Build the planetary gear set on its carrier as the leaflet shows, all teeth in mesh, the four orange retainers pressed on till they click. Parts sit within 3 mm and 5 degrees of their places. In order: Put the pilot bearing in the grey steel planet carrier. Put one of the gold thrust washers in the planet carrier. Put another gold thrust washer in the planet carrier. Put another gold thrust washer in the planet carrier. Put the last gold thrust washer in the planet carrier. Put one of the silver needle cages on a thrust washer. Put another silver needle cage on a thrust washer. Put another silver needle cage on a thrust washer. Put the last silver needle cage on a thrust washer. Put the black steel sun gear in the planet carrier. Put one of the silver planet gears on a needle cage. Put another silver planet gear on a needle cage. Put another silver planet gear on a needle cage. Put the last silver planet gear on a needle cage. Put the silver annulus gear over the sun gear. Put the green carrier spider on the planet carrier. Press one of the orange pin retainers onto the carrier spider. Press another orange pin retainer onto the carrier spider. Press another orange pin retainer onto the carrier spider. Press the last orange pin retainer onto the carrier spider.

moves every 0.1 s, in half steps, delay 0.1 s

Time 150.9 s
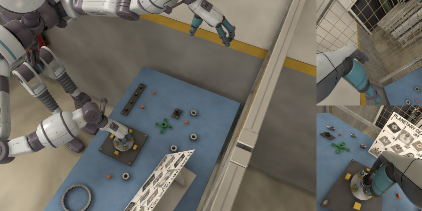C557 R449840423504600507587500451022t521527653i523584655m509555579e317799386 L546694453515598510410509543119t521514652i530370654m506370654e465717530

R500510500
R500512500
R500512502
R500510502
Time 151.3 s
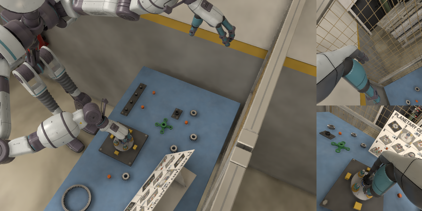C557 R449842423504600507587500451022t521527653i523584655m509555579e317800386 L546694453515598510410509543119t521514652i530370654m506370654e465717530

R500512502
R500510500
R500510500
R500510500
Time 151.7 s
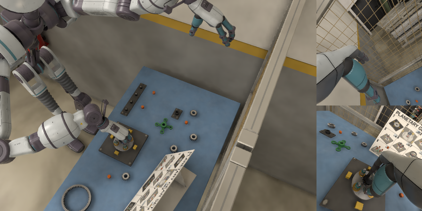C557 R449845423504600507587500451022t521527653i523584655m509555579e317801387 L546694453515598510410509543119t521514652i530370654m506370654e465717530

R500510500
R500510500
R498510500
R498508500
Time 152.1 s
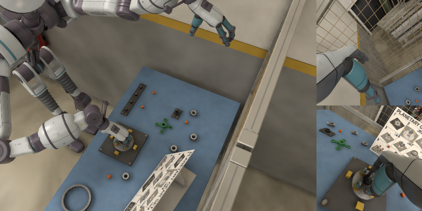C557 R449847423504600507587500451022t521527653i523584655m509555579e317802387 L546694453515598510410509543119t521514652i530370654m506370654e465717530

hold
hold
R500500502
hold
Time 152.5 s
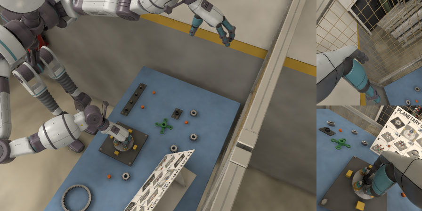C557 R449848423504600507587500451022t522527653i523584655m509555579e316803387 L546694453515598510410509543119t521514652i530370654m506370654e465717530

hold
R498498500t502512498i502488497
R498496500t500504499i500496499
Rt500499500i500501500
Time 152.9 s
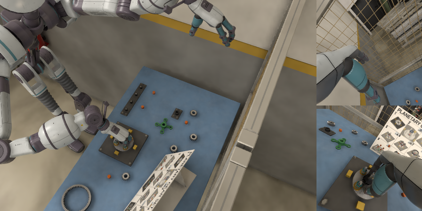C557 R449848423504600507587500451023t522527653i523584655m509555579e316803388 L546694453515598510410509543119t521514652i530370654m506370654e465717530

hold
Rt500499500
R500496500t500499500i500500499
R500482500t500497500i500502500
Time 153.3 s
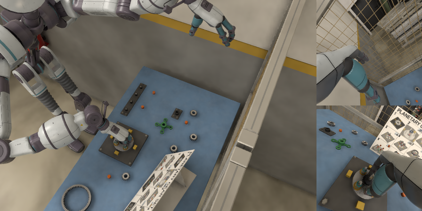C557 R449847423504600507587500451025t521525653i522587655m509555579e316803387 L546694453515598510410509543119t521514652i530370654m506370654e465717530

R500462500t500496500i499504500
R500436500t500497500e508472488
R500424500t500501500i499503500m500499506e512464486
R502428500i500502500m500500507
